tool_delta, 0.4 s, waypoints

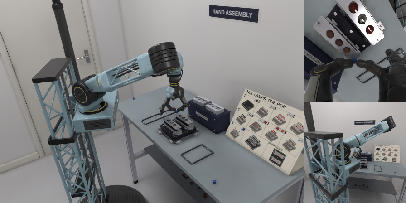R 73 827 1450, 0 100 0, -97 0 25, 6, tips 0 -17 158, 30 96 176, 0 13 160, -30 107 171. Base. Camera 936, -5 46 89, 99 10 0

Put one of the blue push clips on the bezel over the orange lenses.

R500500507500500500494t500504498i500501500m500494497r500501500 B500500500
